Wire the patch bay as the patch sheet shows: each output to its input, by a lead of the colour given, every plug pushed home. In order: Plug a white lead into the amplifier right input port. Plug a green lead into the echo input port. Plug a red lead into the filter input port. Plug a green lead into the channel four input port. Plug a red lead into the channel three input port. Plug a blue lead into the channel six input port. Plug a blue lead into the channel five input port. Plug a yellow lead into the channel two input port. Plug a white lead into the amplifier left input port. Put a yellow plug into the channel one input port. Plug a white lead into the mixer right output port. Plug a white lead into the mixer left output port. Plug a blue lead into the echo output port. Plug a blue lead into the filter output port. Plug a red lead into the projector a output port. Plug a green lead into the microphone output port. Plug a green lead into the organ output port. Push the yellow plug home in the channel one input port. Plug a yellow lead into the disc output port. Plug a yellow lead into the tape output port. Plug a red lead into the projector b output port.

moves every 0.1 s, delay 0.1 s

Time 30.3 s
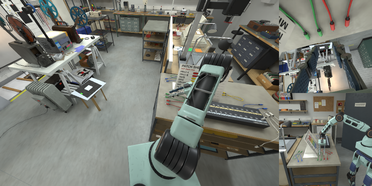C550 R572663392428565522472501404039e577555336

R500507501
hold
hold
hold
hold
R497509502500500500487
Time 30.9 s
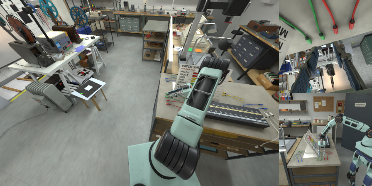C550 R572665392427565523470501404039e577556337

R494519504500499500500
R494522504
R496518502
R498510500
hold
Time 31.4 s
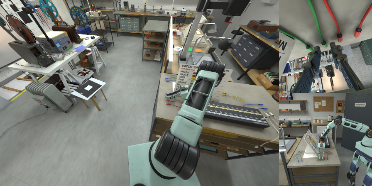C550 R570674394427565523471501404026e578562339

hold
R500500500500500500473
hold
hold
hold
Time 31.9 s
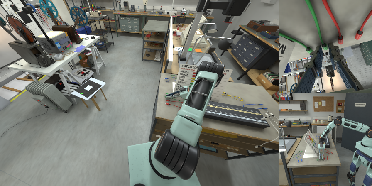C550 R570674394427565523471501404011e578563339

hold
hold
hold
hold
R500496500
R500492500
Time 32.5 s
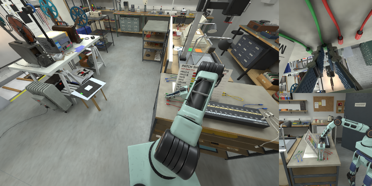C550 R570674394427565523471501404010e578562339

R500484500
R499476501e492482498
R496466503e488475497
R493459505
R491453507
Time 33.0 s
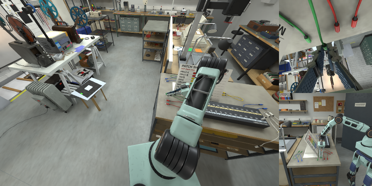C550 R569661394427565523471502404010e573551337

R489451509
R487448512
R486447513
R486448512
R485447512
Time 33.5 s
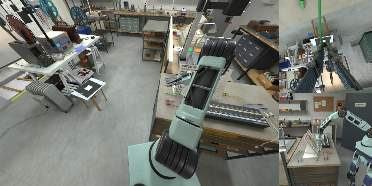C550 R562634400428565523471502404010e564534331

R485447512
R485447513
R486448512
R486450512
R489459510
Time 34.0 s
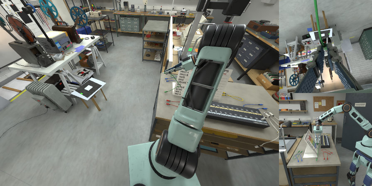C550 R554605407428565523471501404010e557524325

R491468508
R494478506
R496486504
R498494502
hold
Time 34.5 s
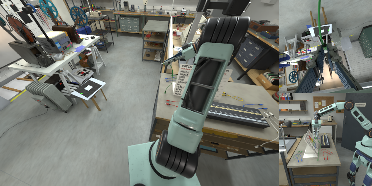C550 R551591410427565523471501404010e555522324

hold
hold
hold
hold
hold
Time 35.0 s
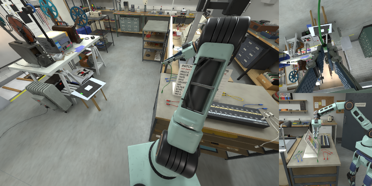C550 R550591410427565523471501404010e555522324

Re492501504
Re486502508
R499500500e485504510
Re485505510
Re485505510
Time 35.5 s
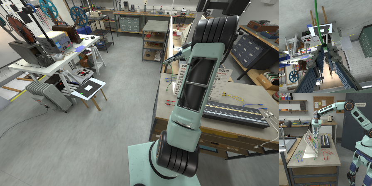C550 R551592410427565523471501404010e549523328

Re486506510
Re488505508
R500498500
R500495500
R499491499500500499500
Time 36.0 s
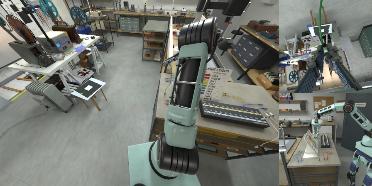C550 R551591410427565523471501404010e544525331

R497488498500499498500
R494488497499498495500
R492489496498496493500
R489490492497494490500
R487491487496493487500
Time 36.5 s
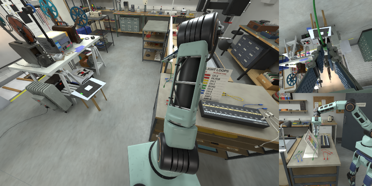C550 R548585408432571519476502403010e540521328

R485492480496492484500
R485494474497491482500
R486496467497490481500
R489499462497490479500
R494504458498489478500
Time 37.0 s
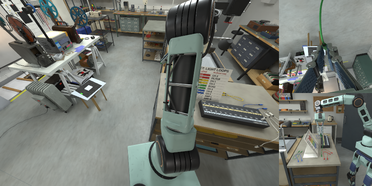C550 R540582395456590505492502400010e525510313

R500506454499489478500
R509506451499490480500
R518506448499491482500
R526506448500493485500
R533505448500494487500
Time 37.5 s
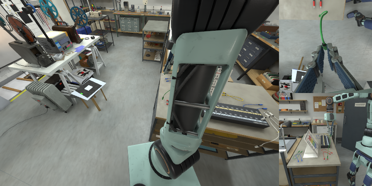C550 R545585369491600500511501401010e526498283

R541503449500495489500
R547503453500495491500
R552503455500496492500
R555502456500497493500
R557501456500498493500
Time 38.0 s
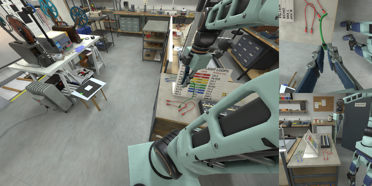C550 R569587344508600503520501402010e542498257

R558500457501497493500e515510462
R558501457501497493500e512511463
R558502456501498493500e508511467
R556502457500498493500e504510471
R557502456500497493500e503511472
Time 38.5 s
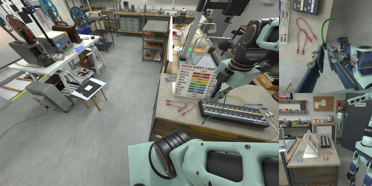C550 R599588321519598506525501403010e548504237

R557502457501497493500e503510475
R558503457501497493500e504510477
R557506460502497492500e506510481
R557510463502497492500e508511483
R556514466502497491500e512513484
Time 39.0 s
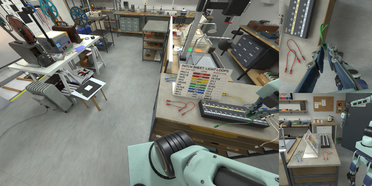C550 R630591299530595511532501405010e553510225

R554519470502497491500e515515484
R555524472503496490500e519517484
R554528476503496490500e522519484
R554532480503496489500
R551535487504495490500
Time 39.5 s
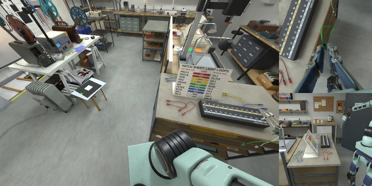C550 R659604285543589518539500408010e565521217

R546536495504494491500
R542536502503493491500
R536534511503492492500
R532531518503492493500
R529527524503491495500
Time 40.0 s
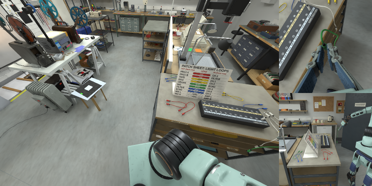C550 R681624286551580531552500415010e583537214

R526524531502490496500e532537504
R522521538502489497500e532536509
R518518543501488498500e530532515
R515516547501487498500e530533519
R513516547501487499500e527531522
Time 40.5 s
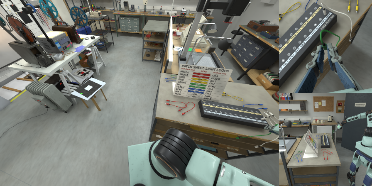C550 R692637306546577544569500428010e600556220

R511516544500487499500e525522528
R509516539500488500500e521514531
R508516534500489499500e517511529
R507517528500491499500e514513525
R506516523501492500500e511513521
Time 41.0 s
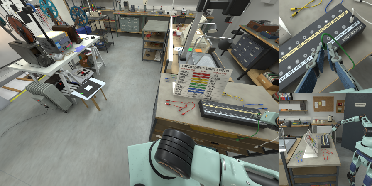C550 R697646328535577553584499445010e611566235

R505515519501493500500e508512517
R503513513500494499500e507512513
R502511508500496499500e505511508
R501508504500498500500e503507505
R500507503e502502505
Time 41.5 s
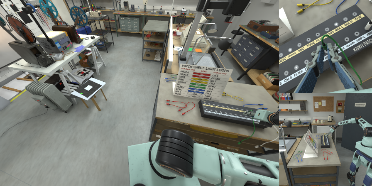C550 R699653336529577557589499455010e615573241

R500505501e501498504
Re500497502
R500500499
hold
R500501500
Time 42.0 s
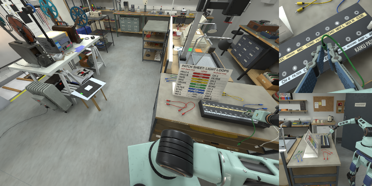C550 R699655336529577557589500455010e615572243

hold
hold
hold
hold
hold
